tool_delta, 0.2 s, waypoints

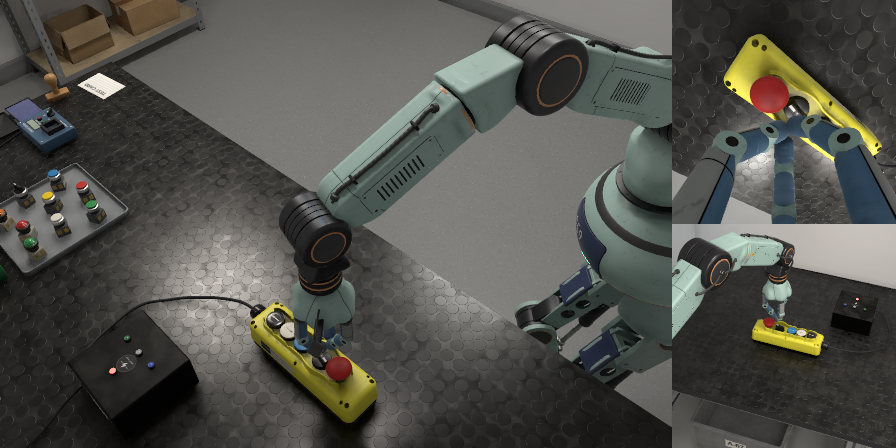R -66 816 540, -1 100 0, -82 0 58, 3, tips 0 -4 147, 10 5 148, -11 6 147. Camera 947, -5 72 70, 100 7 0

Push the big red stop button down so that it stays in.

R509481506500500500498t500500500i493497499m504497500
